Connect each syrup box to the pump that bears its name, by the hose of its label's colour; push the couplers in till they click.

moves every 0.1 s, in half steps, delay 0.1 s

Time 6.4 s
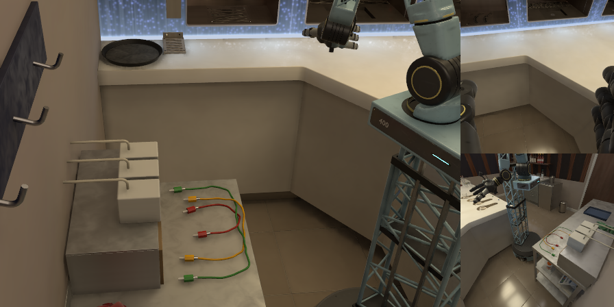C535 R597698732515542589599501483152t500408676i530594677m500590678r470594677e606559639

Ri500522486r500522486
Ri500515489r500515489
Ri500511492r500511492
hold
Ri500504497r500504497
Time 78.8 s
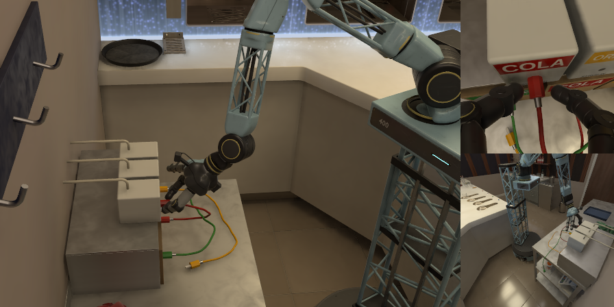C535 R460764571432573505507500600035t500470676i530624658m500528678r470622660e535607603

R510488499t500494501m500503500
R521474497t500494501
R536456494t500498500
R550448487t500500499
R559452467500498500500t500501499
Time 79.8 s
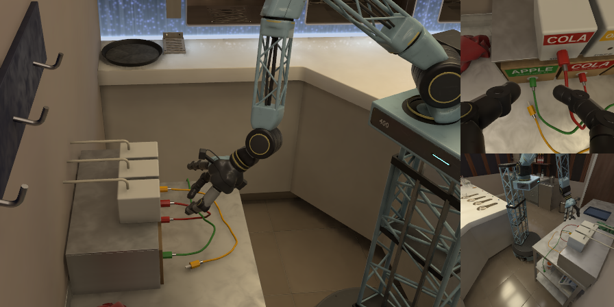C535 R480754553433574501501500600042t500466676i530625657m500531678r470625657e541596591

R539548412500490497500e469546452
R534566428499488496500
R524588456499488496500
R515600478500488497500
R511604500500490497500
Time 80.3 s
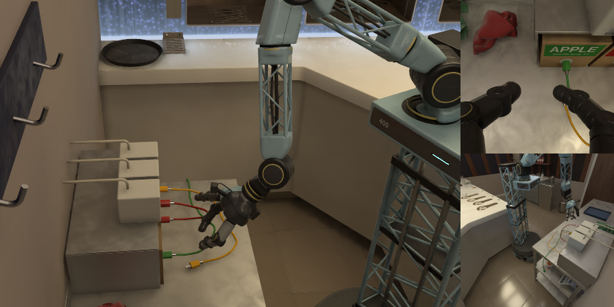C535 R487767536435576496493500600042t500466676i530625657m500531678r470625657e534607583

R504594516500490497500
R500578530500492497500
R497564538500494497500
R497546538499496499500
R496534534
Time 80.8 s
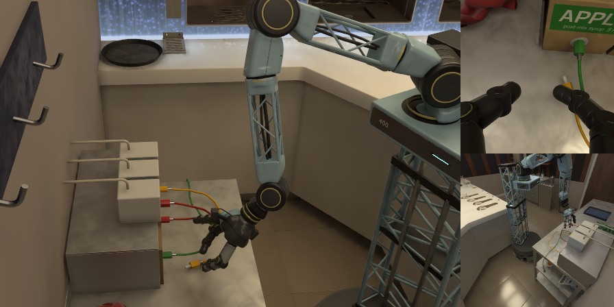C535 R488789540438578492485499599042t500466676i530625657m500531678r470625657e525627586

R498518521
hold
hold
R497514508t500502500m500499500
R491530519500498500500m500498500
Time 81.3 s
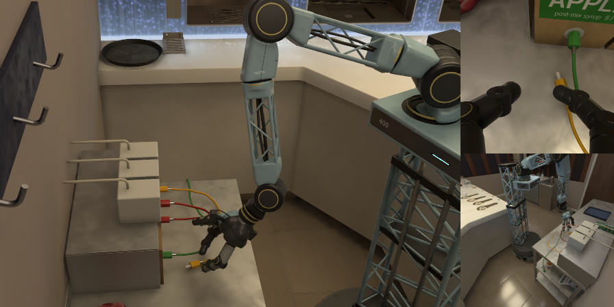C535 R488794544438578491484499599042t500466676i530625657m500531678r470625657e524632591

R488540525t500507498i500496503m500489497r500496504
R488538525t500502500i500500499m500498500r500500501
R485530528t500504499i500499501m500495499r500499501
R484526533t500499501i500503498m500504502r500501499
R482522536500498500500m500503501r500502498
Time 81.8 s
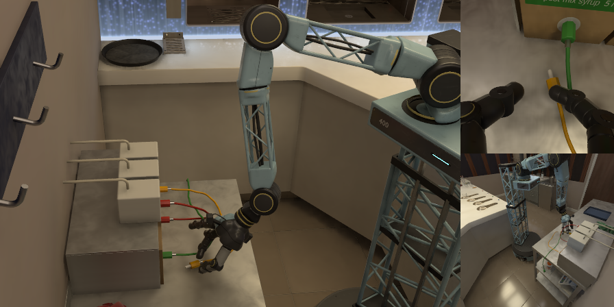C535 R485802550438578490483499599031t500471675i530624658m500525677r470623659e522640597

R484524533
R491526522
R497526511m500503501
R498518504m500504501
hold
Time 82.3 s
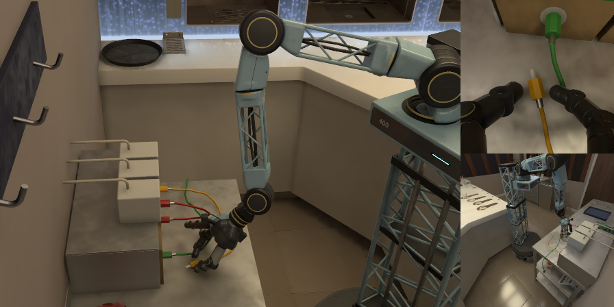C535 R482808556438578489482499598033t500470676i530625657m500526677r470623659e521646601

Rm500504501r500503497
Rm500505501r500504496
Rr500505495
hold
Rr500506494
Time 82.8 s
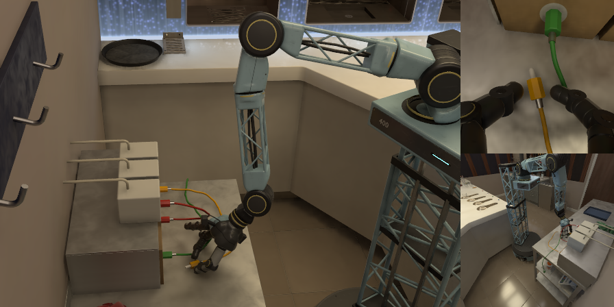C535 R482809556438578489482499598035t500470676i530625657m500528678r470623659e521646601

Rr500506494
Rm500505501r500506494
Rr500505494
Rr500504495
Rm500504502r500503496
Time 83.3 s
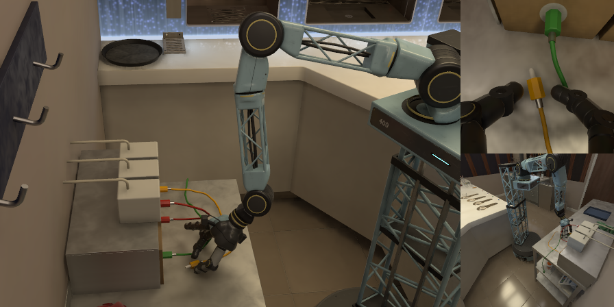C535 R482809556438578490482499598036t500470676i530625657m500529678r470626656e521646601

Rr500500499
Rr500500499
Rr500501499
Rm500503500
Rr500503497
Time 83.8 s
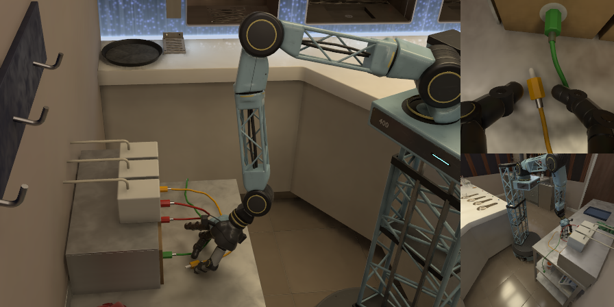C535 R482809556438578490482499598036t500470676i530625657m500529679r470621660e521646601

Rr500505496
Rm500503500
Rr500503497
Rm500502500
Rr500501499
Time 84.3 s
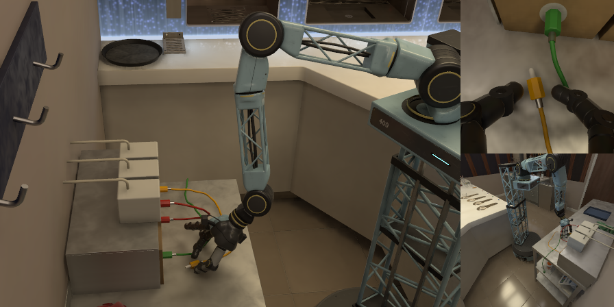C535 R482809556438578490482499598036t500470676i530625657m500529678r470624657e521646601

hold
hold
Rm500502501
hold
hold
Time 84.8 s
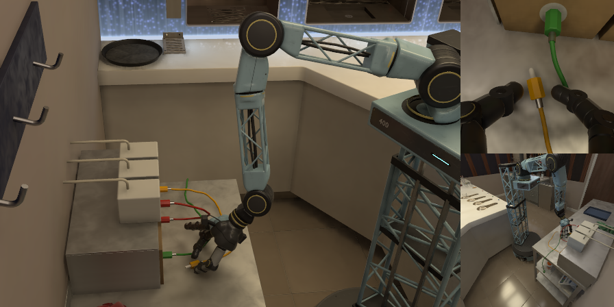C535 R482809556438578490482499598036t500470676i530625657m500529678r470624657e521646601

hold
hold
hold
hold
R503504500
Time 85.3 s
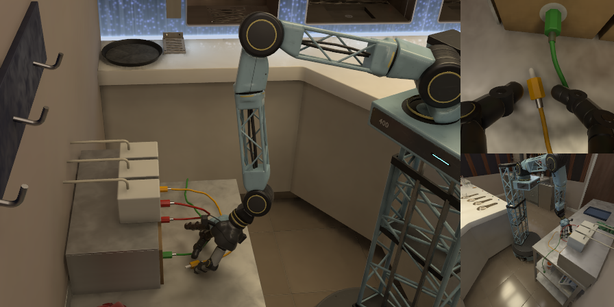C535 R482809556438578490482499598036t500470676i530625657m500529678r470624657e521646601

R504506502t500502500m500499500
Rt500505500m500495500
Rm500495500
R501504501500502497500t500505500m500495500
Rt500505500m500495500r500501499
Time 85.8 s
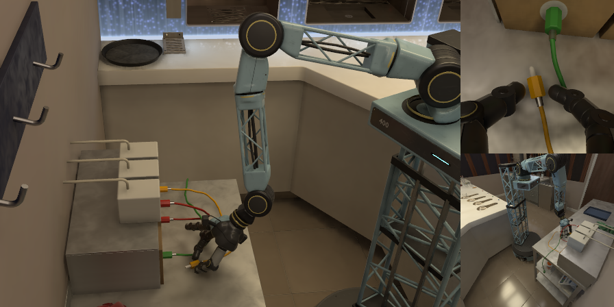C535 R482809556438578489482500598028t500473676i530625657m500524678r470624657e521646601

Rt500505500m500495500
Rt500506500m500495500r500501499
R500504503t500506500m500495500
Rt500506500m500495500
Rt500507498i500499501m500491497r500501500
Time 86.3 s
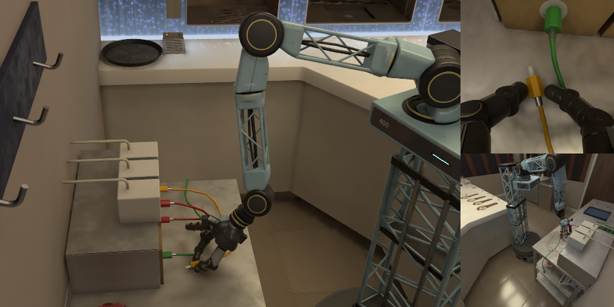C535 R483809556439578489483500599019t500477677i530625657m500519679r470623658e521646601

Rt500517493i500496504m500476489r500495504
Rt500526488i500492507m500464481r500493506
Rt500527487i500491507m500462479r500491507
Ri500492507m500463480r500492507
Ri500492506r500491506
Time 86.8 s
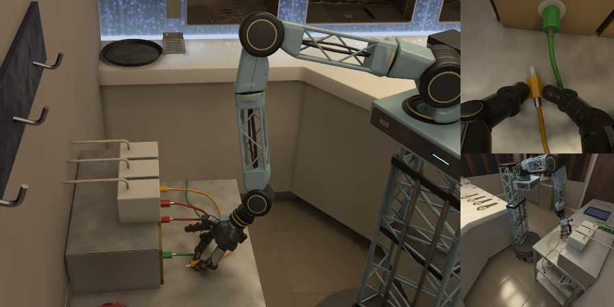C535 R483809557439579490483499599014t500479676i530616664m500516677r470618663e521646600

Ri500492505r500492506
Ri500492505
Ri500494504r500492506
Ri500493504
R502494493
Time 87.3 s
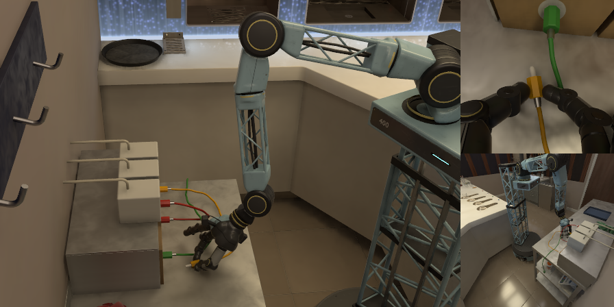C535 R483809557439579491483498599014t500479676i530605672m500516677r470616665e521645599

R502478485i500497501
R505454473i500497501
R509434465i500497501r500497502
R516418458t500521491i500495502m500471486r500497502
R523410454t500518493i500495502m500475489
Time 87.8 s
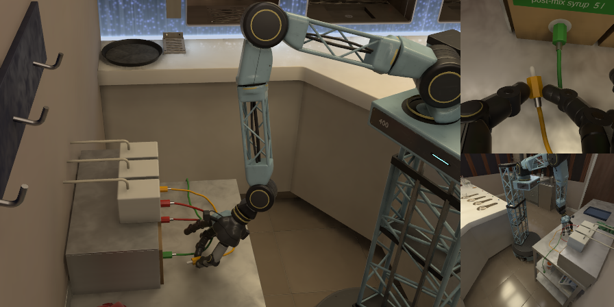C535 R484799551439579490483499599014t500479676i530598675m500516677r470608670e522638597

R530402464t500519492m500473488r500499500
R538398476500502500500t500522491m500469485
R544398495500506500500t500524489m500466482r500499500
R551402511501508501500t500526488m500463480r500495502
R539428516501508501500r500494503
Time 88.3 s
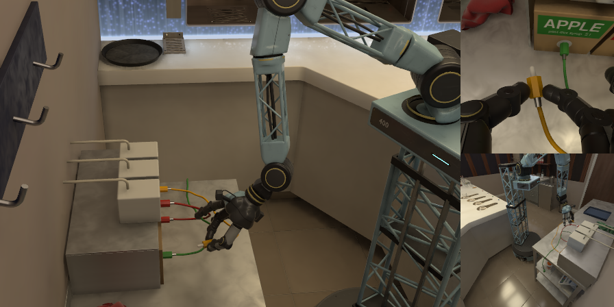C535 R493775545438578491486500599014t500479676i530594676m500516677r470605671e530615591

R521466511r500494503
R504494504r500494503
hold
Rt500521491i500499501m500470486r500495502
Rt500515494i500496502m500478491r500494502
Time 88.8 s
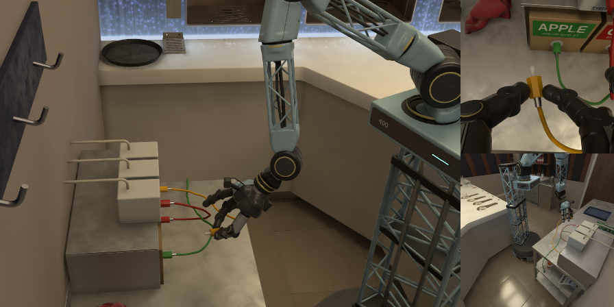C535 R497768547438578493488499599014t500479676i530594676m500516677r470596676e535605591

R501498501t500513495i500497501m500482493
R509482513500502500500i500499500r500499501
R519460529500504500500i500502499r500501500
R522446556500508500500
R518446579500510500500
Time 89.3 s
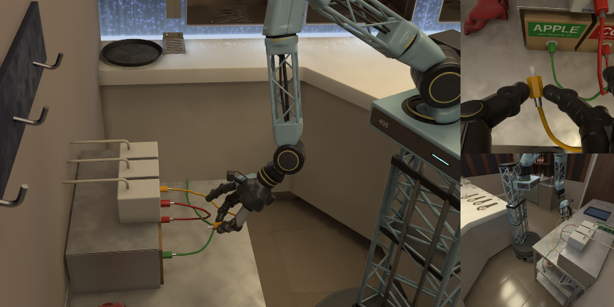C535 R499763551437578494490499599015t500479676i530592677m500517678r470593677e537602593

R506460601501510499500i500502499r500501499
R494476612501510499500
R480490617500510500500
R468498613500512500500r500501500
R449506604500512500500
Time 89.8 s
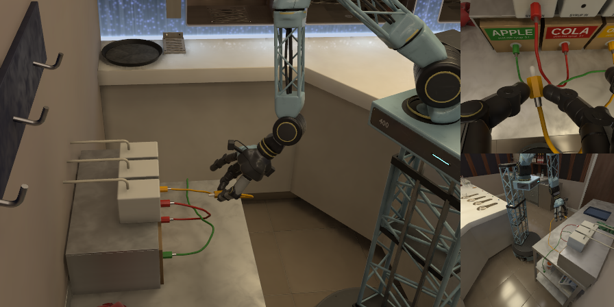C535 R498755580437578501500499600015t500479676i530594676m500517678r470594676e547591612

R433512589500512500500
R415520570500510500500
R407524553500510500500t500515494m500477490
R410524532500508500500t500518493m500474488
R419520515500506500500t500520492m500470486
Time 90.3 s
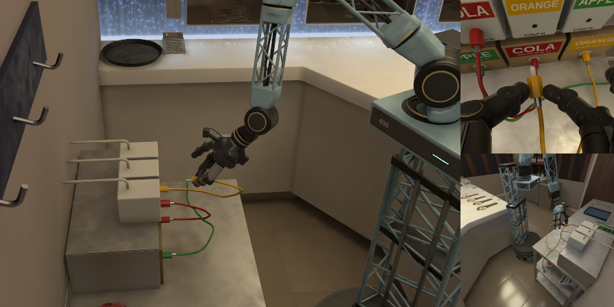C535 R480760596438578505508499600015t500479676i530594676m500517678r470594677e546595619

R433516504t500523490m500467483
R449512498t500525489m500464481
R470508497t500526488m500462479
Rt500524490m500466482
Rt500519492i500498501m500472486r500498500
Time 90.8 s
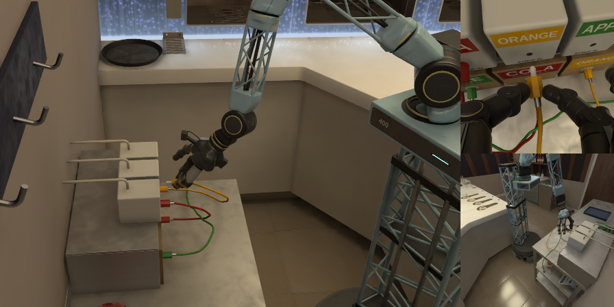C535 R466763597438578507510499600014t500479676i530594676m500516678r470594677e541601617

Rt500514495i500496502m500480491r500496501
Rt500512496i500498501m500482493r500499501
Ri500501500m500481492r500501500
Rr500502499
R500498500
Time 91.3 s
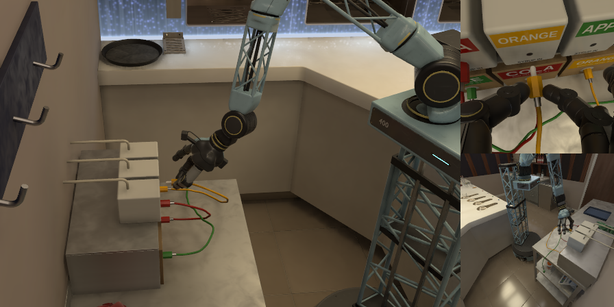C535 R467763597438578507510499600015t500478676i530593677m500517678r470593677e541601617

hold
hold
R500500500
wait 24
R494500500501498499500
R489500500500496497500
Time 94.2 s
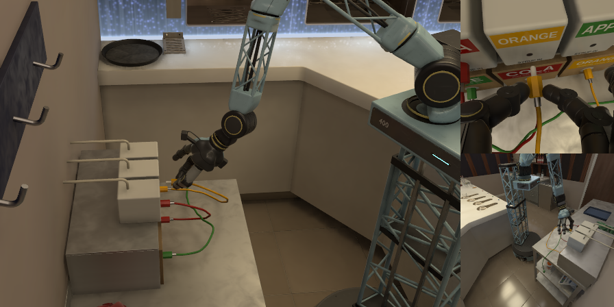C535 R467763597438578507510499600015t500478676i530594677m500516678r470594676e541601617

R485498498500494497500
R485498498500494497500
R485498498
R487500498
R489500500
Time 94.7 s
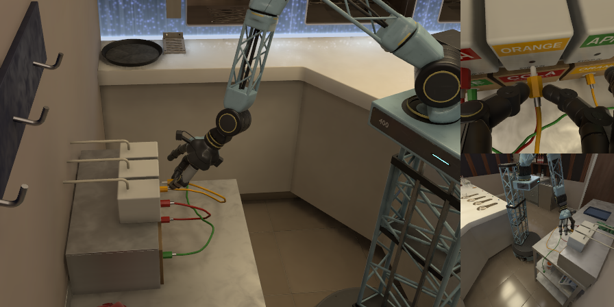C535 R463763597439579505506499600015t500478676i530594677m500516678r470594676e541601616

R489500500
R487500498
R486500497
R485500498
R482498498t500516494i500501499m500478491r500501500
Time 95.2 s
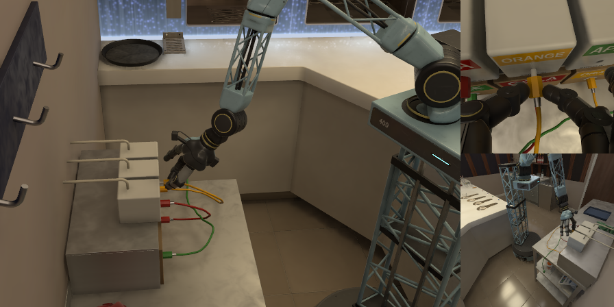C535 R460763596439579505506499600015t500478676i530594677m500516678r470594676e540601615

R480500496t500519492m500475488
R480500496t500521491m500471486
R479500498t500523490m500468484
R476500498t500525489m500464481
R479500498m500463480
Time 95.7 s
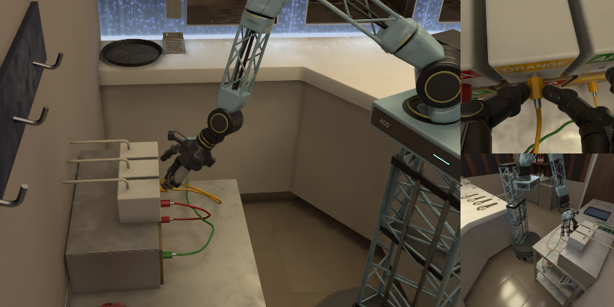C535 R458763596440580504506499600014t500479676i530595676m500516677r470595676e540602613

Rt500525488
hold
hold
R490500501
R494500503
R499500501
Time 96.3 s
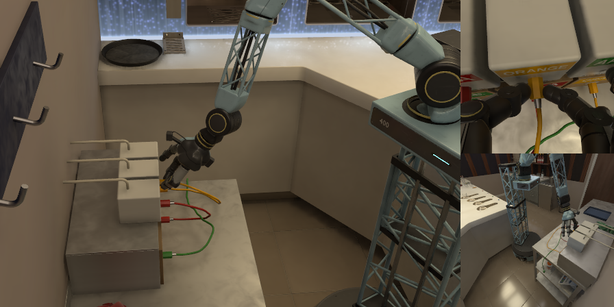C535 R457763596440580504506499600013t500480675i530595676m500517677r470595676e539602613

R501500501
R503500500
hold
Rt500523490i500499500m500466483r500499500
Rt500518493i500497501m500473488r500497501
Rt500512496i500496502m500482493r500496502
Rt500506498i500499501m500490497r500499501
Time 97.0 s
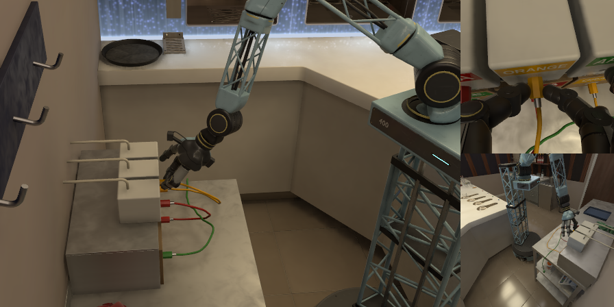C535 R457763596439579504506499600014t500479676i530592677m500517678r470592677e540602614

Rt500501500i500502499m500499500r500502499
Rt500500499m500500499
Rt500500499m500500499
Rt500500499m500500499
Rt500499500
Rt500495500i500502499m500504500r500502499
Rt500490500i500516492m500510500r500514493
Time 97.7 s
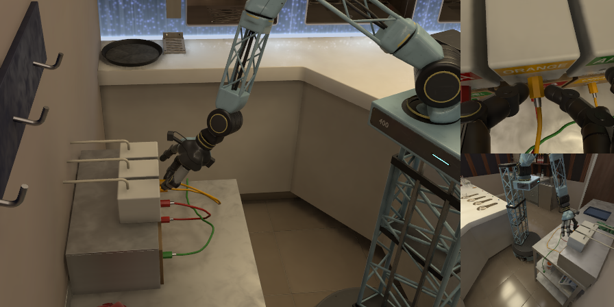C535 R457763596439579505506499600019t500477676i530594676m500519678r470594676e540602614

Ri500520489m500510500r500517491
Rt500496500i500516490m500506500r500516490
Ri500514490r500516489
Ri500510492r500513491
Ri500508494r500509493
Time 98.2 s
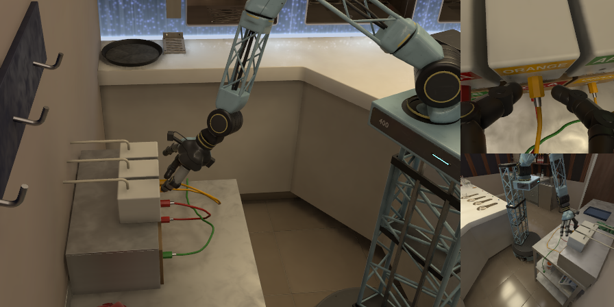C535 R457763596439579505506499600037t500469676i530616664m500529678r470615665e540602614

Ri500505496
Rr500502498
Rr500503497
hold
R503498500t500498500m500502500
R514484501t500497500m500503500r500504496
R527468503
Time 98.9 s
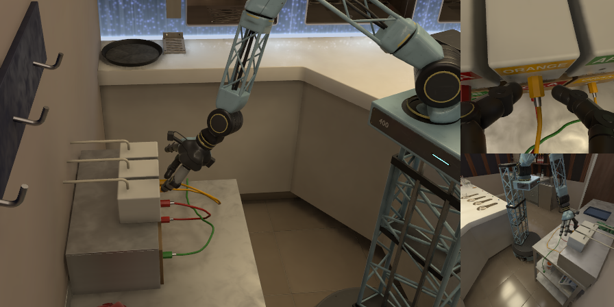C535 R458763596439579505506499600038t500468676i530624657m500530678r470622660e540602614

R540452514m500501500
R550444530500502500500
R550446560500508497500
R546456585499516493500
R534472605498526489500
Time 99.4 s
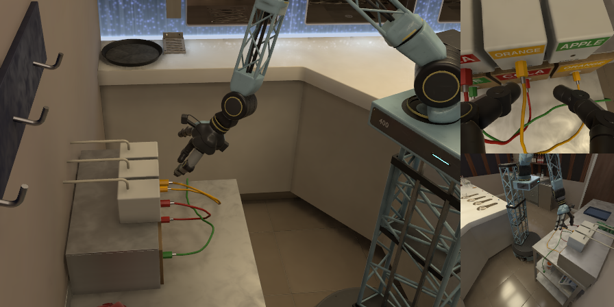C535 R469751604440580507510499600042t500466676i530624657m500532678r470622659e549590617

R524486611496534487500
R514496615496540484500
R509504616496540484500
R506510616496540484500
R505516618495540486500
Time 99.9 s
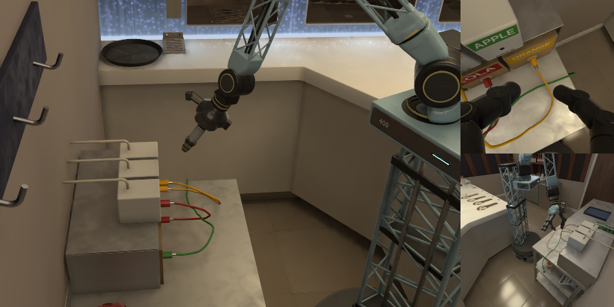C535 R475749635455587521542500591042t500466676i530624657m500532678r470622659e553584614

R500522612493540487500
R497528609493540487500
R493536607493540487500
R489542606495538488500e428590425
R487550607493538490500e428604452
